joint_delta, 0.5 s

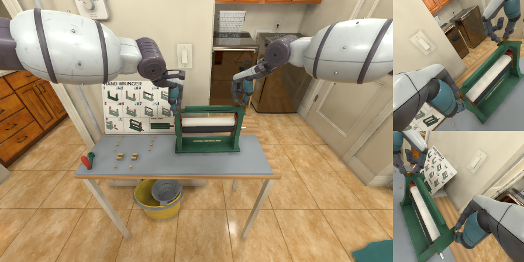R joints 137 50 -113 90 97 -46 10, 849 -249 258, 0 0 -100, 87 49 0, 0, tips 17 43 152, 25 71 153, 9 54 86. L joints 138 34 -113 99 76 -51 54, 812 35 253, 0 0 -100, -94 33 0, 3, tips 25 -40 153, 24 -73 155, 9 -54 87. Torso joints 444. Base. Head -4 38. Camera 220 -6 592, 79 -6 -62, -8 -100 0

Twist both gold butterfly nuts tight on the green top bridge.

R528495466527427499648500t505503500i500499500m500501500 L491513510487555540371497t498486496i502515495m500500494 T499 B500500500
